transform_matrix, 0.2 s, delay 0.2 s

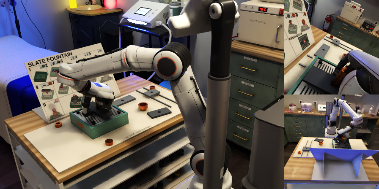R 624 69 67, 21 -3 -98, -4 -100 3, 33, tips 22 29 157, 23 103 160, 10 64 89, -14 60 80, -31 59 73. Base. Camera -448 727 740, 68 -59 -43, -67 -74 -5
matrix: 0.976 -0.040 0.214 0.624 -0.033 -0.999 -0.035 0.069 0.215 0.027 -0.976 0.067; gripper: 0.033; thumb: 0.022 0.029 0.157; index: 0.023 0.103 0.160; middle: 0.010 0.064 0.089; ring: -0.014 0.060 0.080; little: -0.031 0.059 0.073
base: 0.000 0.000 0.000

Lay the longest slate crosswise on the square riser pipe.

matrix: 0.976 -0.040 0.214 0.623 -0.034 -0.999 -0.035 0.069 0.215 0.026 -0.976 0.067; gripper: 0.040; thumb: 0.021 0.024 0.166; index: 0.022 0.108 0.169; middle: 0.009 0.062 0.104; ring: -0.014 0.057 0.089; little: -0.030 0.056 0.081
